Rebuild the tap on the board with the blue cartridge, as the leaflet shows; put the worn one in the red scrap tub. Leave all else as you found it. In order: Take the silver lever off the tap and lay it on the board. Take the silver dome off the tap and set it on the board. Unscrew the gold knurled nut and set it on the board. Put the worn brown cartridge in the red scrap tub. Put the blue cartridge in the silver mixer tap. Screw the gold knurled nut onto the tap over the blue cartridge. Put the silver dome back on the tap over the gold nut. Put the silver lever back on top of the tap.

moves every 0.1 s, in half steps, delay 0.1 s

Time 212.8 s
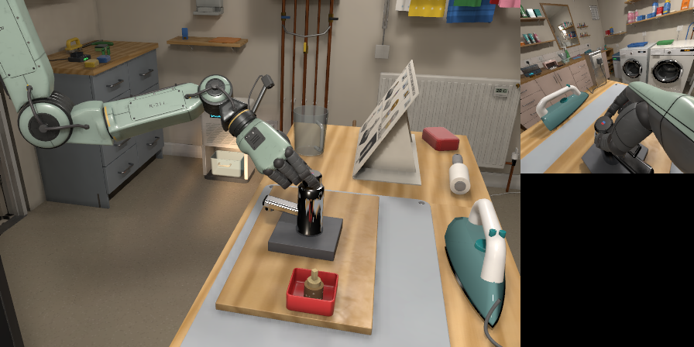C525 R525611482570570511516500401021t522528648i521582650m508554576r486552567e393581488

R500496500
R502494500
hold
R500494500
hold
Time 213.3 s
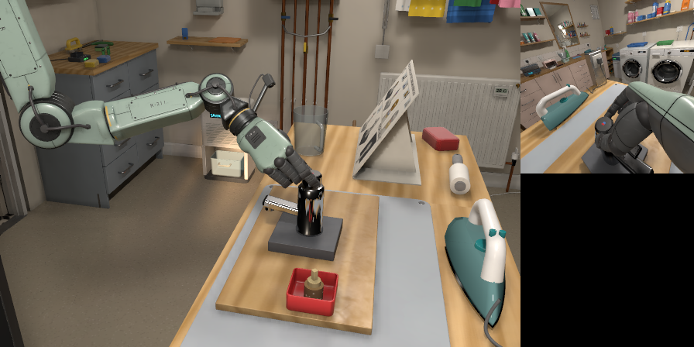C525 R525610482569571511516500401021t521528648i521582650m508554576r486552567e393581488

hold
R500498500t502509499i501492498
R500500500t501500500i501500500
Rt500499500i500501500
R500502500
Rt501499500i500501500
Ri500501500
Rt501495500i500505500m500500501r500500501
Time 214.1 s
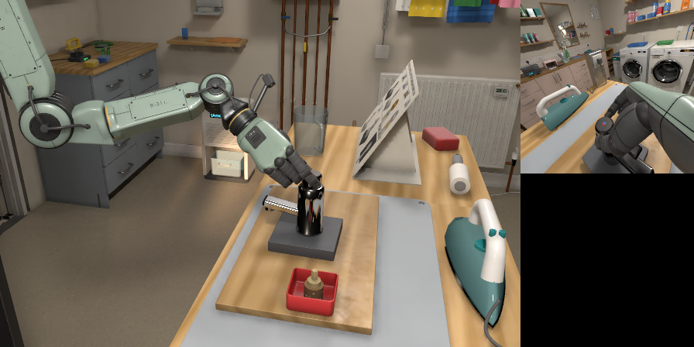C525 R525610482570571511516500401025t520525649i521584650m508554576r486552567e393581488

Rt499492500i499509500m500499506r500498506
Rt499490500i499511500m500499507r501497508
Rt499494500i499508500m500500507r501497508
Rm499500507r500499506
Rm499499506r500500504
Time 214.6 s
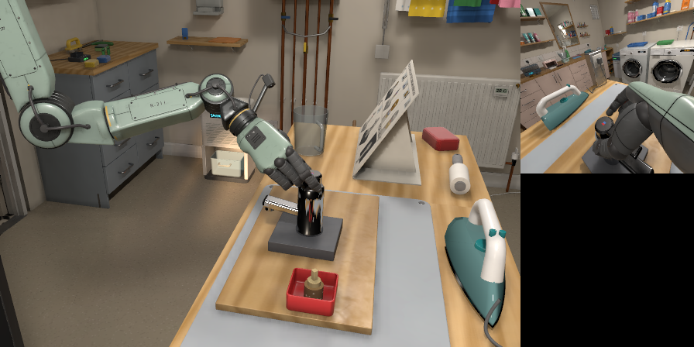C525 R525610482570571511516500401040t520516649i520596650m508554584r487548577e393581488

R500492500t500499500i500501500m500499505r500500503
R500476500t500496500i500505500
R490458503t500492500i500508500r500500501
R470444508t500492500i500508500m500500501
R451440513
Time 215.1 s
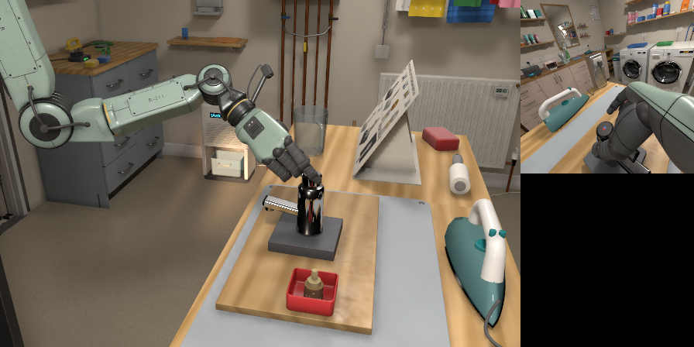C525 R523604482570571511516500401047t520511649i519602650m508552589r487548579e393581488

R437444518
R439454518i500501500
R455468515
R472482508
R490494503500500500500
